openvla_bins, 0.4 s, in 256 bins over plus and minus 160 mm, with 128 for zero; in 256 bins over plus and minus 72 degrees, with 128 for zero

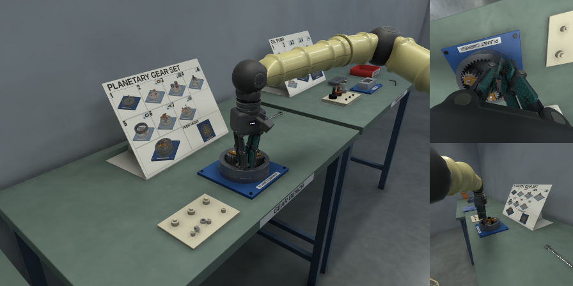R 87 43 922, 1 90 45, -94 16 -31, 12. Base. Camera 530, 0 -90 -44

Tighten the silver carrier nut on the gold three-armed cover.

116 128 129 128 200 164 0 128 128 128
